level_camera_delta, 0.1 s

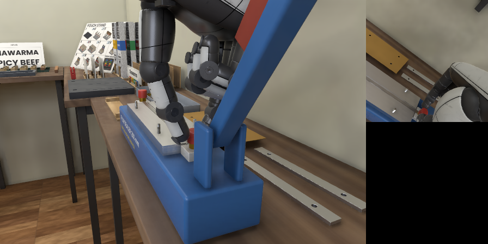R 13 104 311, 0 100 0, 93 0 37, 2, tips 22 50 176, 23 84 177, 9 63 92, -15 60 82, -31 59 74. Base. Camera 205, 0 31 95, 100 0 0

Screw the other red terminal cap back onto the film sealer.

R499503500500500500498t502518494i503484495m500501498r500501498l500500499 B500500500
